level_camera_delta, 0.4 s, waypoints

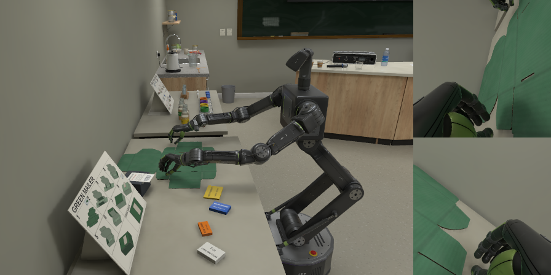R -213 773 1833, -42 91 1, -91 -42 1, 10, tips 15 35 124, 21 59 125, 4 60 125, -12 61 122, -28 63 109. L -210 761 1419, -60 80 0, 46 35 -81, 10, tips 15 -35 124, 21 -59 125, 4 -60 125, -12 -61 122, -28 -63 109. Base. Camera 1610, 0 38 93, 100 1 0

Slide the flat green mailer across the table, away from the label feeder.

R500520507499499500502t500499501i500502501m500500500r500500500l500501500 L497525502510484490502t500501501i500498501m500500500r500500500l500500500 B500500500
